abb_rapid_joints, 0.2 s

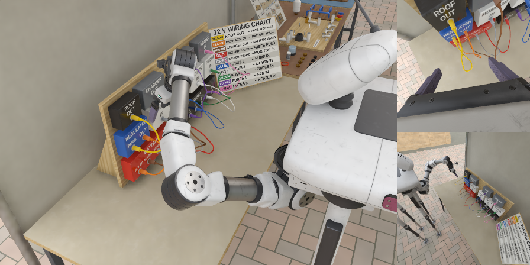R joints -57 112 54 110 76 97 132, 690 -47 398, 43 -9 -90, -23 -97 -1, 110. Torso joints 658. Base. Camera 116 751 1051, 39 -69 -61, -88 -46 -4
MoveAbsJ [-57.4,111.7,54.1,109.6,75.7,96.5,132.1], vmax, fine, tool0;
g_MoveTo 110.0;
Set_torso [657.9];
Set_base [0.0,0.0,0.0];

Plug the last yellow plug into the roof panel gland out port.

MoveAbsJ [-59.7,110.1,49.8,112.7,72.1,98.1,134.9], vmax, fine, tool0;
Set_base [-0.1,0.0,0.0];
